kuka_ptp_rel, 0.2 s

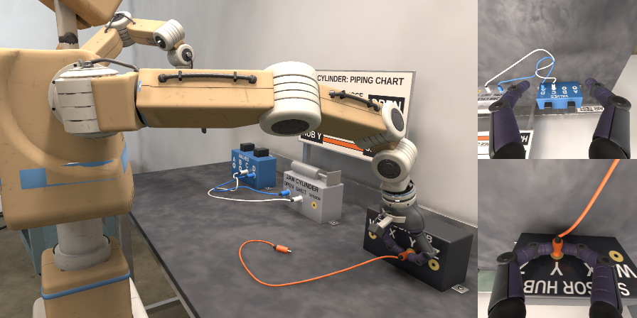R joints 96 33 -124 45 -49 19 21, 587 -441 42, 33 1 -94, -3 100 0, 8, tips 0 -13 129, 0 12 130. L joints 137 34 -118 113 -72 22 75, 409 261 230, 21 0 -98, 0 100 0, 92, tips 0 54 146, 0 -54 147. Torso joints 481. Base. Camera -37 -859 426, 46 85 -25, 88 -48 1

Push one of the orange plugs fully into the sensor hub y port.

R: PTP_REL {A1 -0.10, A2 -0.24, A3 -0.11, A4 -0.52, A5 0.04, A6 0.30, A7 -0.10}
R: GRIP(0.0)
L: PTP_REL {A1 0.03, A2 0.02, A3 0.02, A4 0.07, A5 -0.01, A6 0.00, A7 0.04}
L: GRIP(92.4)
